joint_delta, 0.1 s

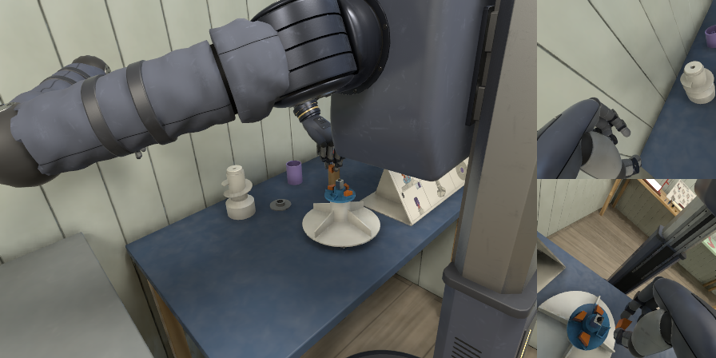R joints 61 34 -81 111 101 -99 -101, 316 -114 208, 0 0 -100, -100 2 0, 4, tips 15 33 124, 16 60 125, 7 44 67, -10 42 59, -22 41 54. L joints 69 59 -66 96 81 -60 -1, 591 271 320, 0 0 -100, -82 57 0, 16, tips 15 -25 124, 15 -69 125, 6 -43 74, -10 -40 66, -21 -39 60. Torso joints 761. Base. Camera -217 512 587, 71 -55 -44, -65 -75 -11

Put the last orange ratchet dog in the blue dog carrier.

R469479467473445503437496t500506499i501495498m500500500r500500500l500500500 L500500500500500500500499t500500500i500501500m500500500r500500500l500500500 B500500500
